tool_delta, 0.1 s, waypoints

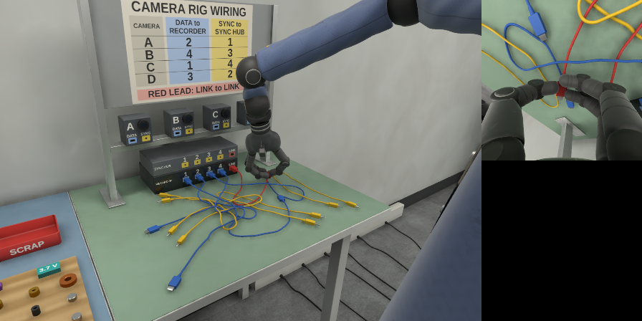R 100 452 977, 19 96 20, -97 16 16, 4, tips 0 -16 159, 15 5 157, -15 16 162. Base. Camera 1296, 1 38 93, 100 -2 0

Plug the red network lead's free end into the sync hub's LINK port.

R500500500500502500496t500509495i500498499m500486492 B500500500
